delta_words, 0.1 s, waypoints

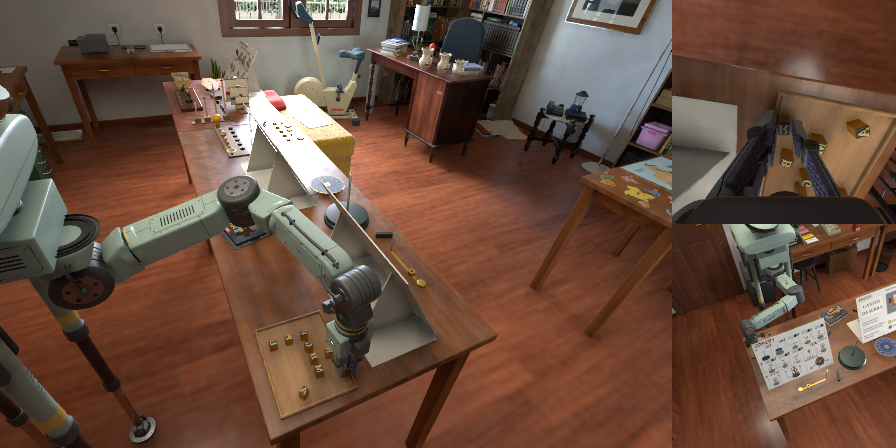R 63 710 424, 0 100 0, -82 0 -57, 20. Base. Camera 746, 4 60 80, 100 -6 0

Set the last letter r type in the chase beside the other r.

R up 1 close 10 B500500500
